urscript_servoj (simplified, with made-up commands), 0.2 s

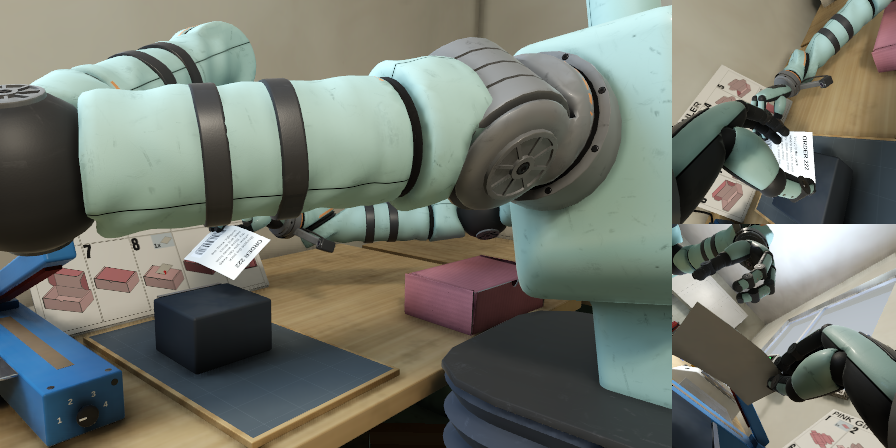R joints 67 17 -52 62 -27 47 61, 544 160 967, 3 91 -41, 2 41 91, 0, tips 13 35 104, 19 43 105, 4 43 105. L joints 45 79 -16 133 107 -78 46, 426 196 1012, 1 -12 -99, -76 64 -9, 54, tips 13 -6 104, 18 -73 105, 3 -73 105. Torso joints 206. Base. Camera -144 616 1118, 69 -70 -17, -71 -70 1
right: servoj([1.1689, 0.2922, -0.9052, 1.0767, -0.4784, 0.8269, 1.0619])
right: rq_move(255)
right: set_thumb([0.013, 0.035, 0.104])
right: set_index([0.019, 0.043, 0.105])
right: set_middle([0.004, 0.043, 0.105])
left: servoj([0.7857, 1.3773, -0.2866, 2.3141, 1.8717, -1.3604, 0.7968])
left: rq_move(83)
left: set_thumb([0.013, -0.006, 0.104])
left: set_index([0.018, -0.073, 0.105])
left: set_middle([0.003, -0.073, 0.105])
set_torso([0.206])
set_base([0.000, 0.000, 0.0000])

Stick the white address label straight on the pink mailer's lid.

right: servoj([1.1691, 0.2908, -0.9046, 1.0738, -0.4785, 0.8307, 1.0596])
right: set_thumb([0.015, 0.048, 0.098])
right: set_index([0.017, 0.034, 0.101])
right: set_middle([0.004, 0.037, 0.102])
left: servoj([0.7867, 1.3773, -0.2873, 2.3143, 1.8714, -1.3609, 0.7976])
left: set_thumb([0.013, -0.007, 0.104])
set_base([0.000, 0.000, -0.0001])
